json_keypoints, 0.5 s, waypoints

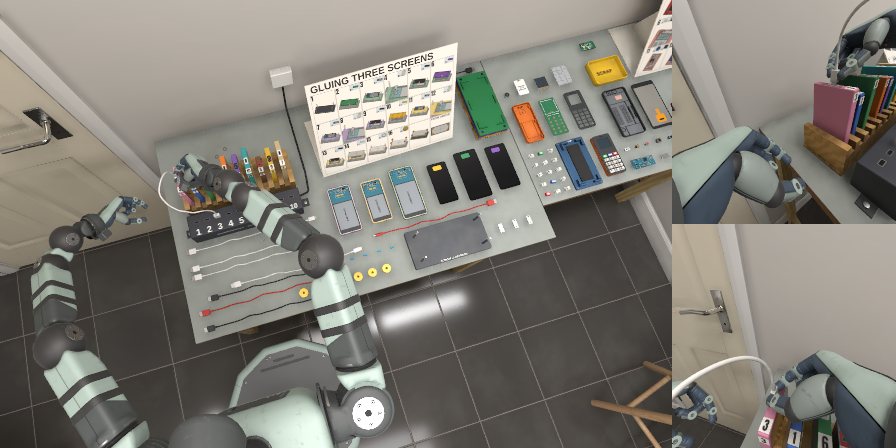R 705 78 183, 3 76 -65, 100 -8 -5, 0, tips 13 31 104, 15 49 105, 6 38 52, -8 36 47. L 670 208 94, -14 -65 -74, -98 21 0, 13, tips 12 -22 104, 13 -57 106, 5 -36 62, -8 -34 56. Base. Camera 200 -170 1253, 25 -9 -96, -28 -96 2
{"right": {"points": [701.2, -13.1, 260.9, 694.7, 78.9, 183.5, 714.7, 77.3, 182.5], "thumb": [13.2, 30.9, 104.1], "index": [14.8, 49.1, 104.8], "middle": [5.8, 38.1, 52.1], "ring": [-8.4, 36.0, 46.8]}, "left": {"points": [686.6, 286.7, 183.5, 654.1, 211.7, 94.2, 685.9, 204.9, 94.3], "thumb": [12.0, -21.6, 104.0], "index": [12.6, -57.2, 105.7], "middle": [5.2, -36.2, 62.4], "ring": [-8.1, -33.9, 55.8]}, "base": [0.0, 0.0, 0.000]}

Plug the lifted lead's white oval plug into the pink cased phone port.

{"right": {"points": [701.3, -13.3, 261.2, 694.4, 78.6, 183.7, 714.8, 77.0, 182.6], "thumb": [18.9, 62.6, 86.5], "index": [20.2, 20.0, 87.1], "middle": [5.8, 38.1, 52.0], "ring": [-8.4, 36.0, 46.9]}, "left": {"points": [687.0, 286.8, 183.2, 654.5, 211.7, 93.9, 686.3, 204.9, 93.9], "thumb": [12.1, -21.6, 104.0], "index": [12.0, -56.7, 105.6], "middle": [5.1, -36.3, 62.7], "ring": [-8.1, -33.9, 55.0]}}
